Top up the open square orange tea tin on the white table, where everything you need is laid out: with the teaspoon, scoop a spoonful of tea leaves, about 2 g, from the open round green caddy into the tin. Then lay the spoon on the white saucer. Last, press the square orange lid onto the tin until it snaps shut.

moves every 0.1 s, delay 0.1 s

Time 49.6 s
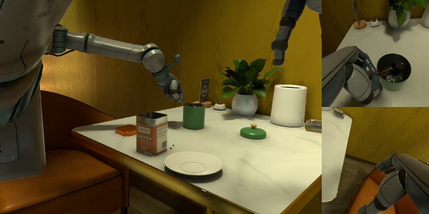C512 R559505358500600501595500532093t515490622i521603619m504605623r487605619l472602598e501475271 L520554514544586476474487404000t518462604i520446603m507467578r492471570l483469562e407497481

L493492499498495484500
L493489499498496485500
L493485498499497488500
L493482496499498492500
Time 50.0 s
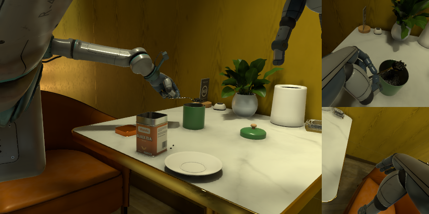C512 R559505358500600501595499531093t515490622i521603619m504605623r487605619l472602598e501475271 L518549514563574479478491403000t518462604i520446603m507467578r492471570l483469562e397502481

L491485487499495496500
L488492476500491498500
L487496468500488499500
L487498464500485500500
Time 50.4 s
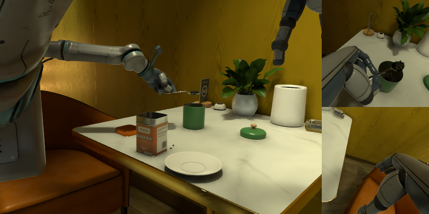C512 R559505358500600501595500531093t515490622i521603619m504605623r487605619l472602598e501475271 L513544505569571486489491401000t518462604i520446603m507467578r492471570l483469562e390504480

L487499462500484500500
L487500460500485501500m500500499
L486500461500485501500t500495497i500504498m500500498r500500498l501500499
L485500460500484501500m500500497r500500497e519491503
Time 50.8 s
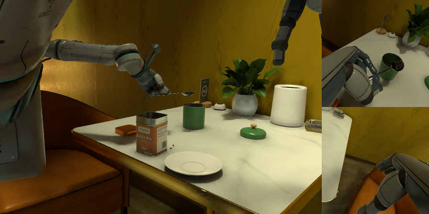C512 R559505358500600501595500531093t515490622i521603619m504605623r487605619l472602598e501475271 L507543488571571503513492401000t518462604i520446604m507467577r492471570l483469562e392502480

L487501461500485501500m500500497r500500496l501500498
L488501460500485501500t501494496m500500497
L489500460500484501500r499500497l501499499
L489500459500484501500
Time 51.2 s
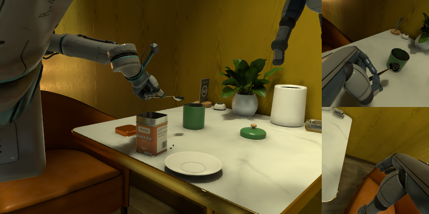C512 R559505358500600501595499531093t515490622i521603619m504605623r487605619l472602598e501475271 L501543472568571519535492407000t518462605i519446604m507467574r492471567l483469560e405495481

L488500459500485501500
L486499460500485501500
L486500460499484501500
L487501459499484501500
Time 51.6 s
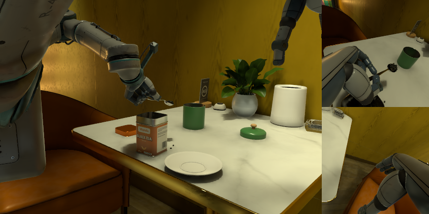C512 R559505358500600500595499531093t515490622i521603619m504605623r487605619l472602598e501475271 L496542454562570534556491417000t518462605i519446604m507467573r492470566l483469559e426483475

L487502458500484502500
L487501459500484502500e546482468
L487500460499485501500e541483465
L488499461499485501500e535487466
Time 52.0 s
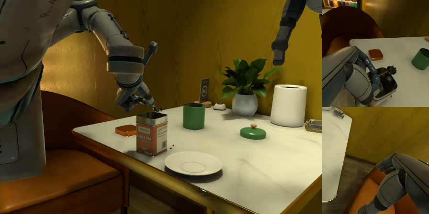C512 R559505358500600500595500531093t515490622i521603619m504605623r487605619l472602598e501475271 L490542437552571548574491433000t518462605i519446604m507467573r492471566l483469559e446475462

L490499469499488501500e526493473
L493500478500491501500e517496480
L496501490
Lt500495497i501503498l501500500
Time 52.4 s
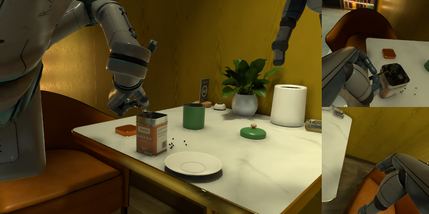C512 R559505357500600501595500531093t515490622i521603619m504605623r487605619l472602598e501475271 L487542427545571554582491443000t518462605i519446604m507467573r492471566l483469559e454473454

L500500500499500501500t500496497m500500501r500500499l501500502
L500500499i501502498m500500503r500500501l501500503
Lr500500502
Li500502499m500500503r500500502l501500503
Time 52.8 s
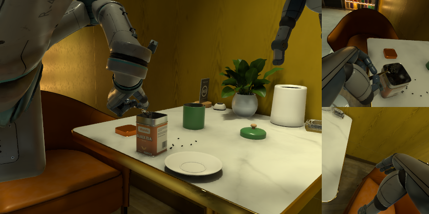C512 R559505358500600501595499531093t515490622i521603619m504605623r487605619l472602598e501475271 L486542427545572554582492443000t518462604i520446603m507467575r492471567l482469561e454473454

hold
Lt499498499i500503498
hold
Lt500497499m500500499r500500498l501500499
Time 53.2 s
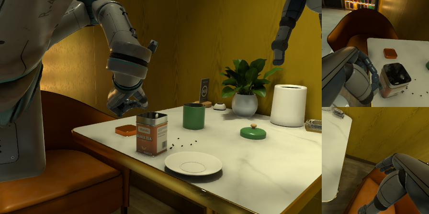C512 R559505358500600501595499531093t515490622i521603619m504605623r487605619l472602598e501475271 L486542427544572554582492443000t518460603i520448602m507467577r492470569l483469562e454473454

Li501503498m500500497r500500497
Lr500500496l501500498
Lm500500497
Li500503498
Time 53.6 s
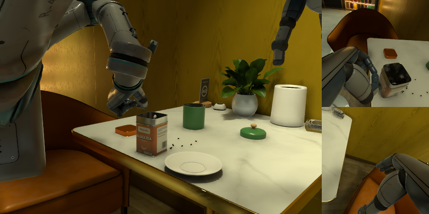C512 R559505358500600501595499531093t515490622i521603619m504605623r487605619l472602598e501475271 L486542427544572554582492443000t518459603i521448602m507467574r492471566l483470560e454473454

Lr499500498
hold
hold
hold
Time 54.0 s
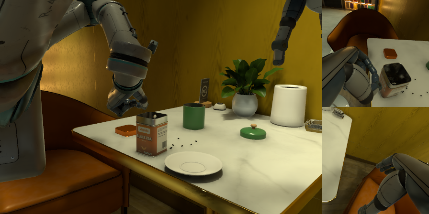C512 R559505358500600501595499531093t515490622i521603619m504605623r487605619l472602598e501475271 L486542427544572554582492443000t518459603i520448602m507467573r492471566l483470559e454473454

hold
hold
hold
Ll501500500
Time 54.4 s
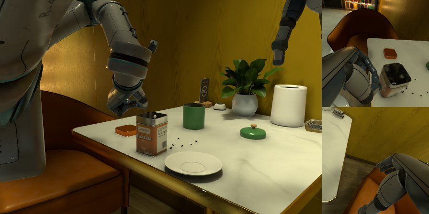C512 R559505358500600501595499531093t515490622i521603619m504605623r487605619l472602598e501475271 L486542427544572554582492443000t518459603i520448602m507467573r492471566l482470559e454473454

hold
hold
hold
hold
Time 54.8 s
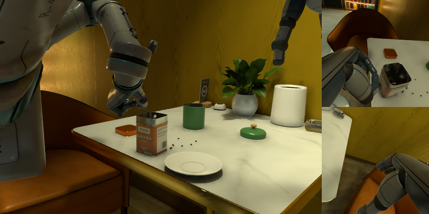C512 R559505358500600501595499531093t515490622i521603619m504605623r487605619l472602598e501475271 L486542427544572554582492443000t518459603i520448602m507467573r492471566l482470559e454473454

hold
hold
hold
hold
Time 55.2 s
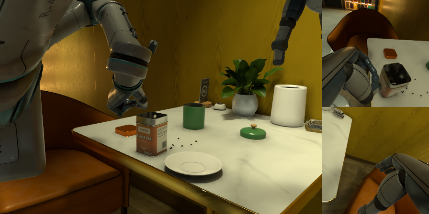C512 R559505358500600501595499531093t515490622i521603619m504605623r487605619l472602598e501475271 L486542427544572554582492443000t518459603i520448602m507467573r492471566l482470559e454473454

hold
L500505501
L500510501e504504498
L500497499e499498499
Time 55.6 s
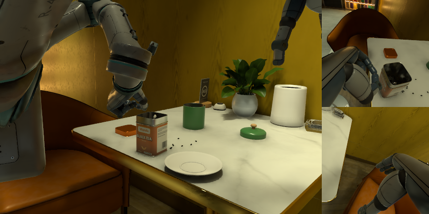C512 R559505358500600501595499531093t515490622i521603619m504605623r487605619l472602598e501475271 L486545427544572554582492443000t518459603i520448602m507467573r492471566l482470559e455474454

L500491499
hold
hold
hold
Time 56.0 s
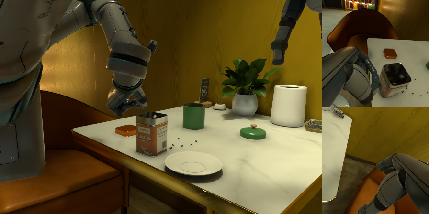C512 R559505358500600501595499531093t515490622i521603619m504605623r487605619l472602598e501475271 L486542427545572554582492443000t518459603i520448602m507467573r492471566l482470559e454473454

hold
hold
hold
hold
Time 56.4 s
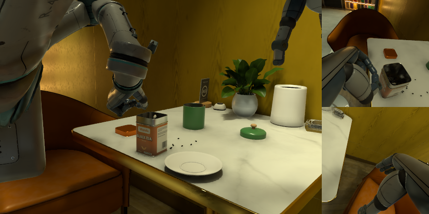C512 R559505358500600501595499531093t515490622i521603619m504605623r487605619l472602598e501475271 L486542427544572554582492443000t518459603i520448602m507467573r492471566l482470559e454473454

hold
hold
Lt500501503i499497505
Lt500514513i496481516m500499503r500500501l500500501
Lt499532519i494461518m499500507r500500504l501500502
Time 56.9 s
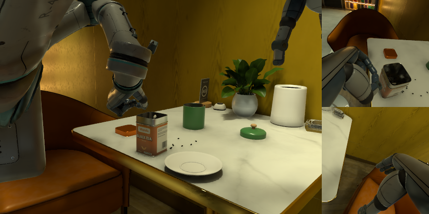C512 R559505358500600501595499531093t515490622i521603619m504605623r487605619l472602598e501475271 L486542427544572554582492443000t518460605i519447605m507467573r492471566l482470559e454473454

Lt497544515i495456511m499499507r500501507l500499508
Lt499534507i499465501m499497511r499498509l500499506
Lt500520501r499498507l500499505
Lt500510499r499498505l500499502
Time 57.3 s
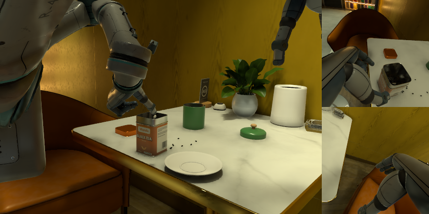C512 R559505358500600501595499531093t515490622i521603619m504605623r487605619l472602598e501475271 L486542427544572554582492443055t516503623i514400619m506465583r492470574l482469565e454473454

Lr500499503l500499505
Lt499503499
Lt499501500
Lt499498500i500501500
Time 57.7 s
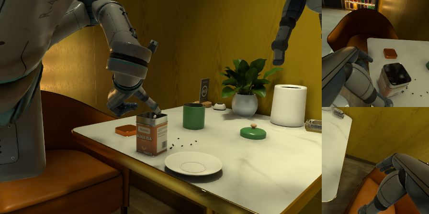C512 R559505358500600501595499531093t515490622i521603619m504605623r487605619l472602598e501475271 L486542427544572554582492443064t516509622i515396618m506464587r491469578l482468570e454473454

L502499500500502504500t500493501i501506502m500501499r500501498l501500500
L504499501500505508500t500495500i501504502m500500501r500500499l500499501e498488491
L505498502501509512500t500495500i500503501e496480486
L506497502501511516500t500497500i500506502m500500501e497480484
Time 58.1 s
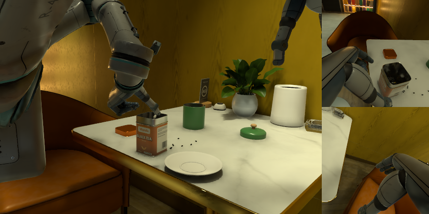C512 R559505358500600501595500531093t515490622i521603619m504605623r487605619l472602598e501475271 L487542428541575552579498439057t515504622i516401620m506464587r491469578l482468570e453468451

L508497501501512518500t499496500i499507502
L509497501501512517500t500490500i500507502
L508497502501512517500t500493500i500502500
L508497502501511517500t500494500i500504501m500500498r500501498l501500499
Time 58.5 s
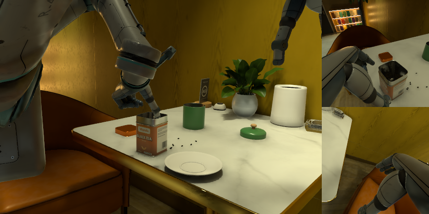C512 R559505358500600501595499531093t515490622i521603619m504605623r487605619l472602598e501475271 L490541428529584546565519426047t515497622i515408622m506464587r491468578l482468570e452462444

L508498502501511517500t500499500i500504501m500500499r500501500l501500500
L508498502501512518500t500491500i500512501
L508498502500512517500i500512501m500500501l500500501
L508499502501511517500t500491500i500512501
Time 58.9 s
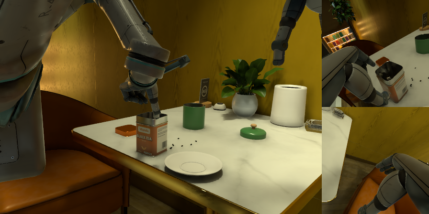C512 R559505358500600501595499531093t515490622i521603619m504605623r487605619l472602598e501475271 L493540429513589543543534417036t515491622i516415623m506464586r491469578l482468570e452458439

L508499501501512517500t500495500r500500499
L507498501501512516500t500496500i500510500
L506498501501509513500t500496500i500505500
L504499501500506509500t500493500i499506500
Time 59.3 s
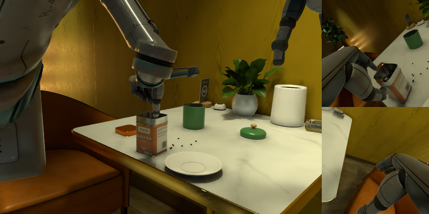C512 R559505358500600501595499531093t515490622i521603619m504605623r487605619l472602598e501475271 L496540430498590543518543412023t515483622i516427623m506464587r491469578l482468570e453456433

L503500501500504505500t500492500
Lt500502499i500504499
Lt500497498i501507499m500501498r500500497l501500499
Lt500497500i500499500m500499500r500499500l500500501
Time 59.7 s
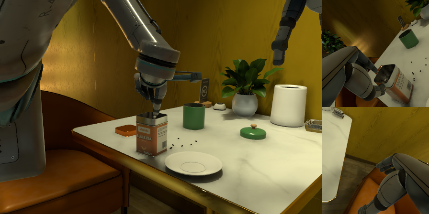C512 R559505358500600501595499531093t515490622i521603619m504605623r487605619l472602598e501475271 L497540430494590544512544411016t515479622i515433623m506464587r491469578l482468570e453456432

hold
Lt500497501m500499501r500500501
Li500499500
hold
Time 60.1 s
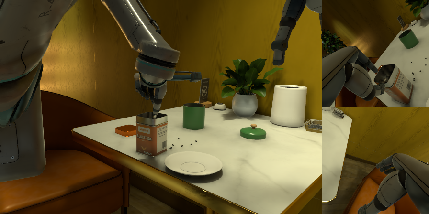C512 R559505358500600501595499531093t515490622i521603619m504605623r487605619l472602598e501475271 L497540430494590544512544411013t515475622i515431623m506463587r491468578l481468571e453456433

hold
hold
hold
hold
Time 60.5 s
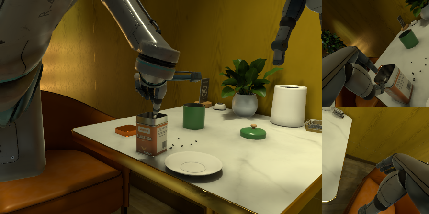C512 R559505358500600501595499531093t515490622i521603619m504605623r487605619l472602598e501475271 L497540430494590544512544411012t515474622i515432623m506463587r492469578l481468571e453456433

hold
hold
hold
hold
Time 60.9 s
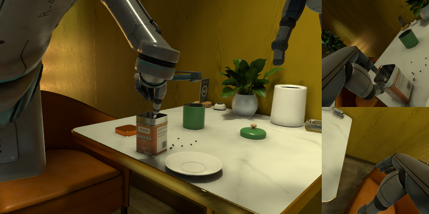C512 R559505358500600501595499531093t515490622i521603619m504605623r487605619l472602598e501475271 L497540430494590544512544411012t515474622i515432623m506463587r492469578l481468571e453456433

hold
hold
L500501502497495499500t500499500
L500501504494490498500t500495499i500501500m500501499r500500499l501500499
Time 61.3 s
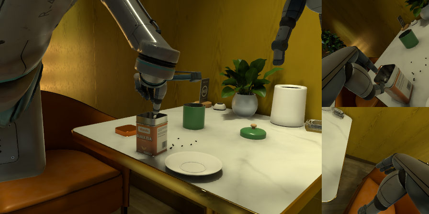C512 R559505358500600501595499531093t515490622i521603619m504605623r487605619l472602598e501475271 L497540430494590543512544411012t515474622i515432623m506463587r492469578l481468571e453456433

L500502507492486497500t500491498i500506499m500502496r500501496l502500497
L500503508491484497500t500496500i500503500m500501500r500500499l501499500
L500503508491483497500m500500501
L500503508491483496500t500500501m500499502
